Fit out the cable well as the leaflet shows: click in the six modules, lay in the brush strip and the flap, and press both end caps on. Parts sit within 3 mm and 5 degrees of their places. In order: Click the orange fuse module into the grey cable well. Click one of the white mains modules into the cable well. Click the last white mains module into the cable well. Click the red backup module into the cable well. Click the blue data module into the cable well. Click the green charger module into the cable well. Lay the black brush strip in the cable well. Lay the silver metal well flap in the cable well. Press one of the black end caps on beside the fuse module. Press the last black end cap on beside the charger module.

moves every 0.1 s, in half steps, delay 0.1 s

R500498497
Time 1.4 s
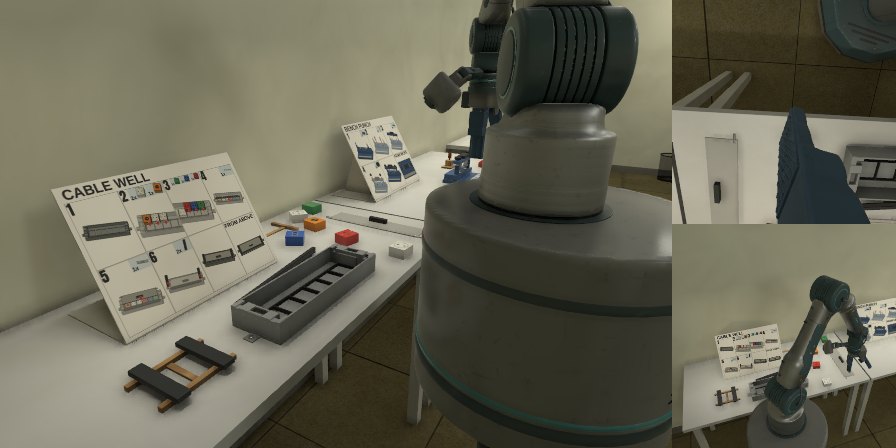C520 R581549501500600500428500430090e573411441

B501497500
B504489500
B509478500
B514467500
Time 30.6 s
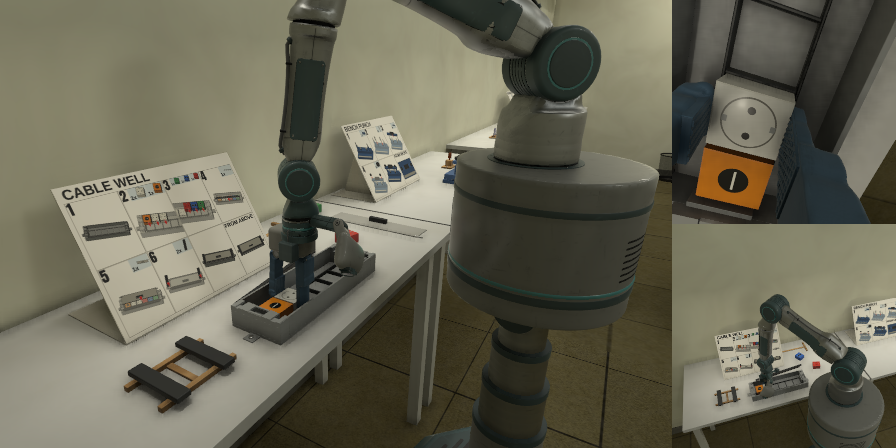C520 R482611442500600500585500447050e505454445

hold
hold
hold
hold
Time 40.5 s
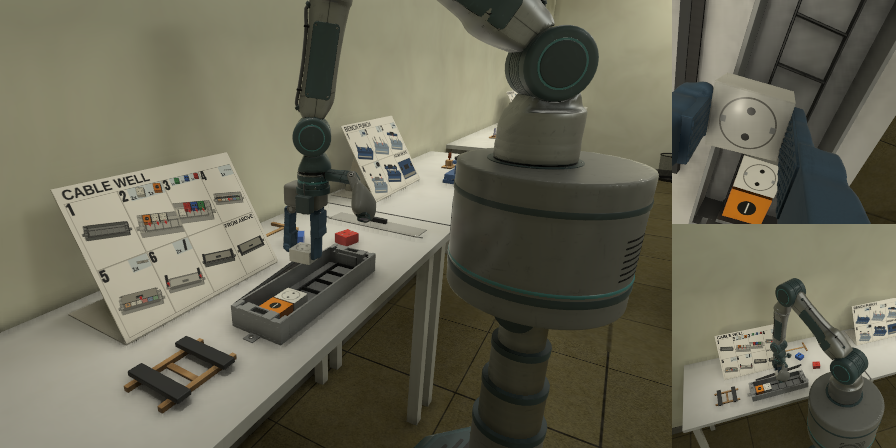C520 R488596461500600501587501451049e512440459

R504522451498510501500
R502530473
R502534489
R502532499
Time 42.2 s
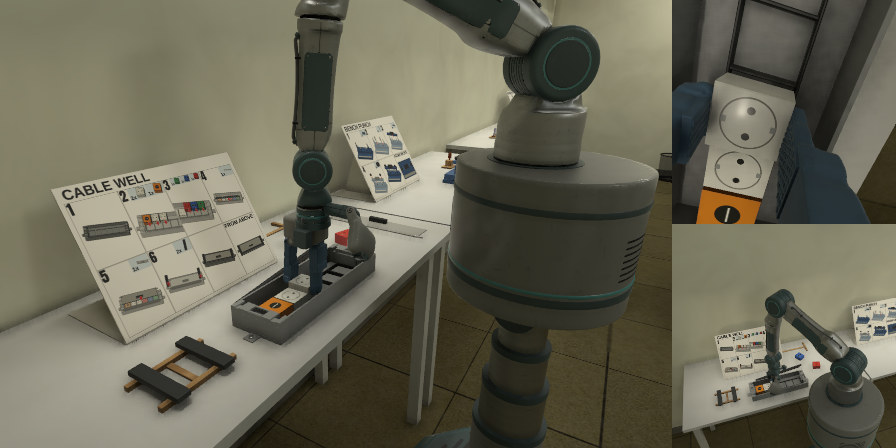C520 R488609452500600500584500446049e506451453

R503506501
R503506501
R500508500
R500508500
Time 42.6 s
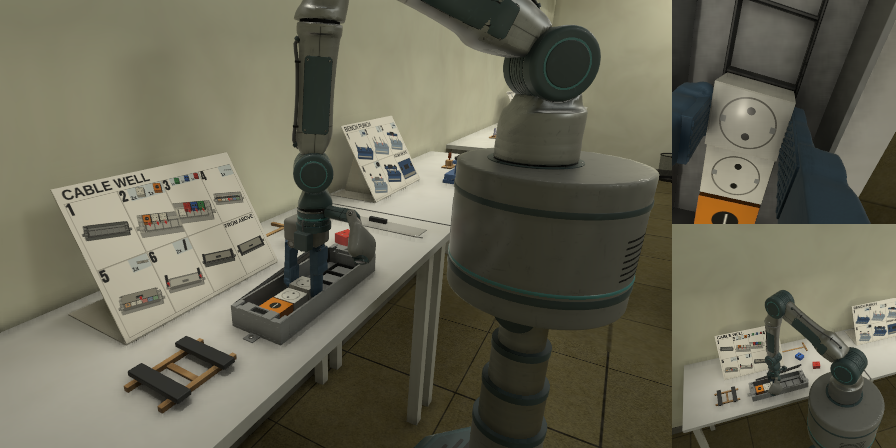C520 R488610452500600500584500446049e505452453

R499510498
R499512498
R502514499
R502512499
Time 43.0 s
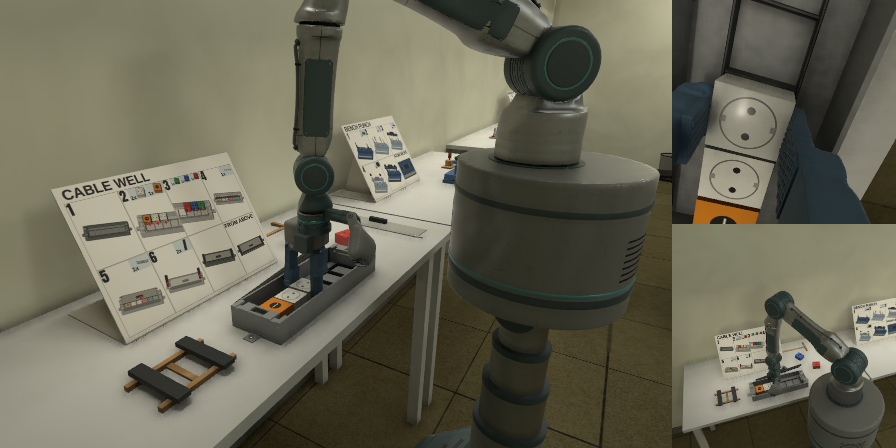C520 R488612452499600500584501446049e504453453

hold
hold
R502504499
R502500499499500498515
R502500499499500498506
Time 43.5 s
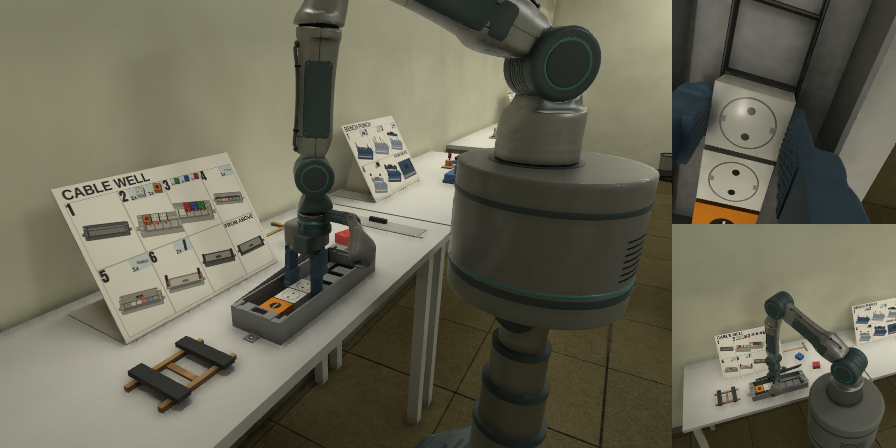C520 R488612452500600500584500446049e504453453

hold
hold
R503498501
hold
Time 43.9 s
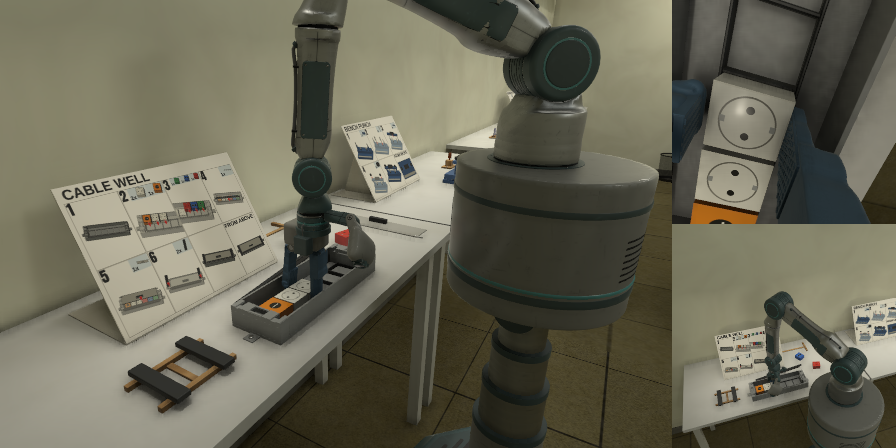C520 R488612452500600500584500446055e504454453

hold
R503490501
R503480501
R504462499
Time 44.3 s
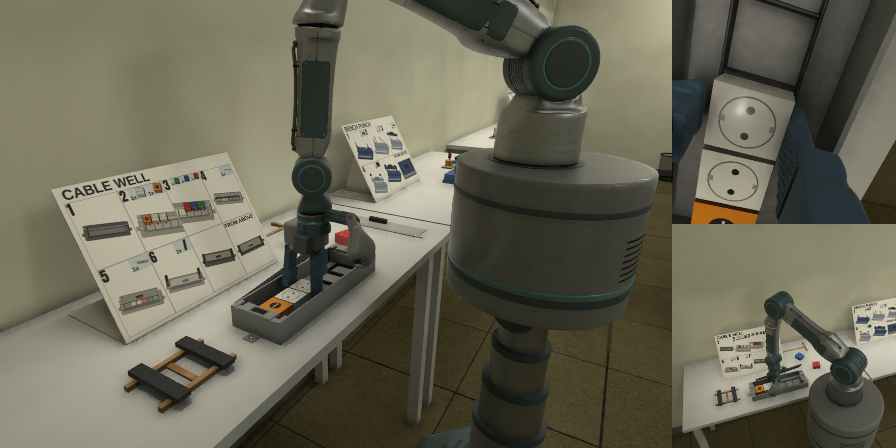C520 R488611452500600500584500446055e505452453

R503448498
R503438501501502502500
R502438506501504502500
R505450518500512500500
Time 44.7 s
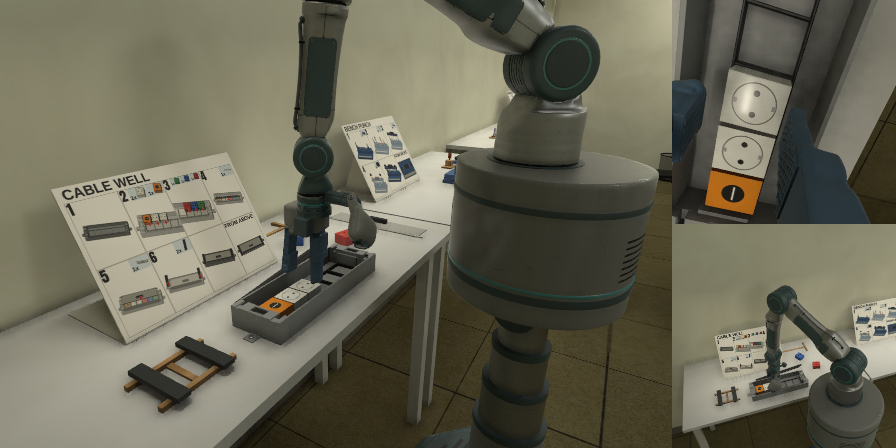C520 R488599452499600500583501445055e511442453

R507466529500520500500
R511482544502528499500
R513492553502532499500
R511500556500536500500
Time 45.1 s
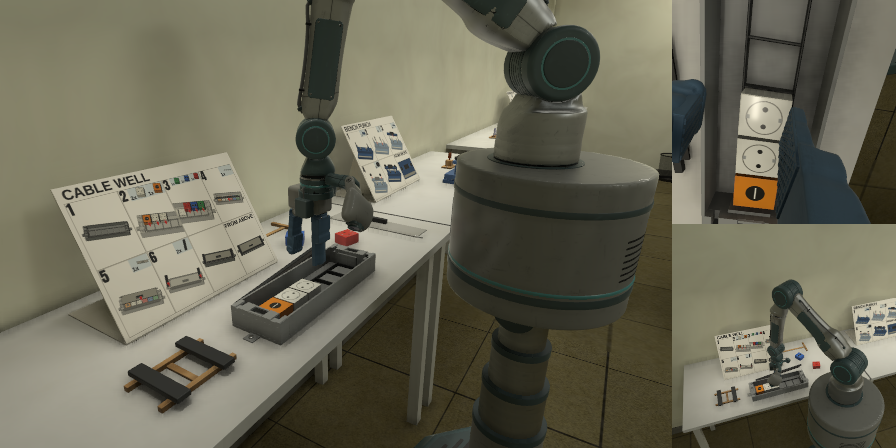C520 R490595460500600501572500431055e513438460

R510504557500536500504
R513504557500536500500
R514500560500536500500
R512496560500538500497
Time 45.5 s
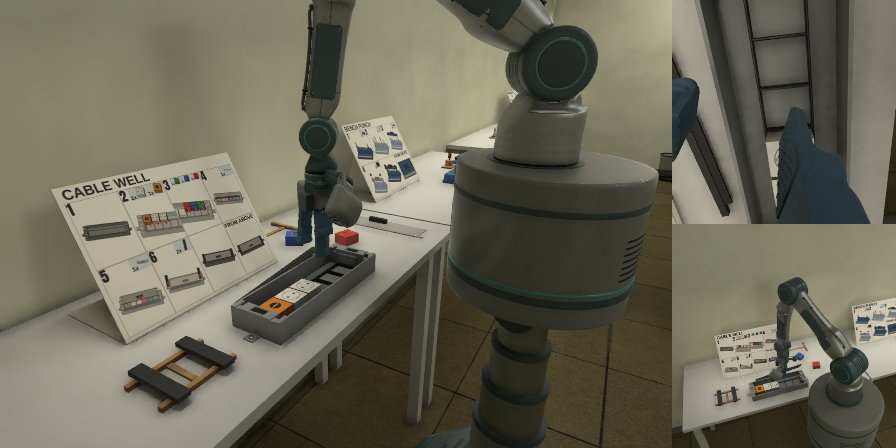C520 R492596472500600500552500414059e513439469

R509494559502538501500
R509496558502536501500
R511498557500536500500
R511500557500536500500
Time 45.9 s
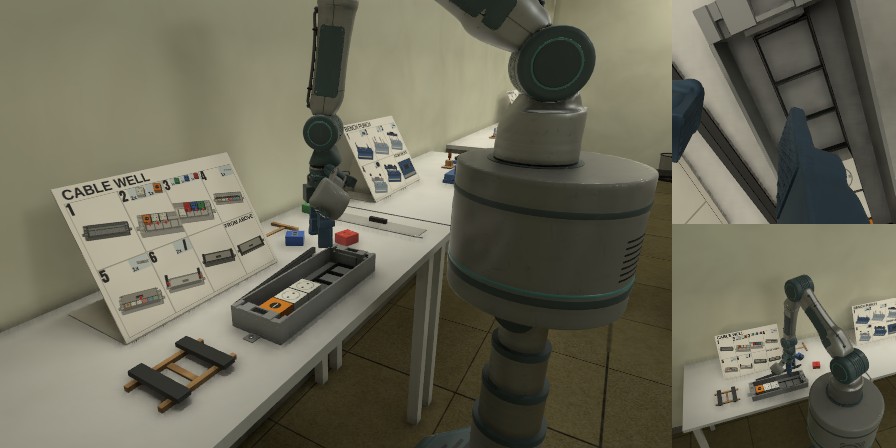C520 R493596484500600500527500404056e515439479

R511500555502536501500
R511500553502536500500
R510500554500536500505
R512502555500538500500
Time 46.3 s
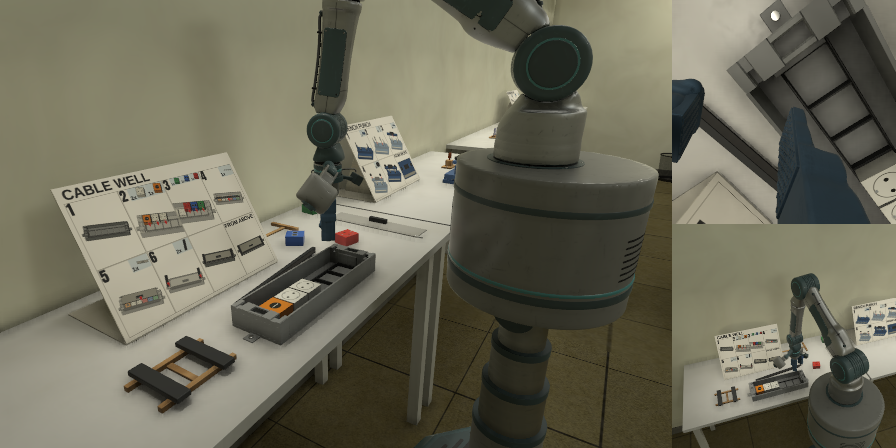C520 R495596495500600500502500400058e517439487

R515502556500538502500
R515500555502536502497
R515498557502536500500
R514500554500536500500
